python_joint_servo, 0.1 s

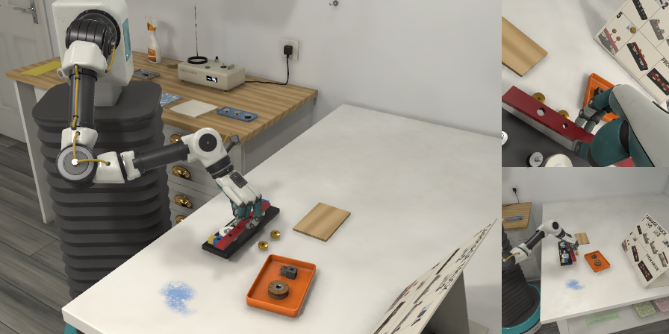R joints -9 42 114 13 -75 51, 402 -439 83, 0 0 -100, 83 -56 0, 16, tips 15 28 125, 24 59 126, 6 60 125, -10 43 56, -22 42 51. Torso joints 443. Base. Camera 364 -1542 825, 4 88 -47, 100 -4 1
arm.servo_j([-0.161, 0.725, 1.994, 0.226, -1.307, 0.896])
arm.gripper.move(0.016)
arm.move_thumb(0.015, 0.028, 0.125)
arm.move_index(0.024, 0.059, 0.126)
arm.move_middle(0.006, 0.060, 0.125)
arm.move_ring(-0.010, 0.043, 0.056)
arm.move_little(-0.022, 0.042, 0.051)
torso.move(0.443)
base.move(0.000, 0.000, 0.000)

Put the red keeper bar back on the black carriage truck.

arm.servo_j([-0.127, 0.609, 2.028, 0.141, -1.384, 0.847])
arm.gripper.move(0.002)
arm.move_thumb(0.018, 0.053, 0.117)
arm.move_index(0.021, 0.048, 0.122)
arm.move_middle(0.005, 0.051, 0.121)
arm.move_little(-0.021, 0.041, 0.052)
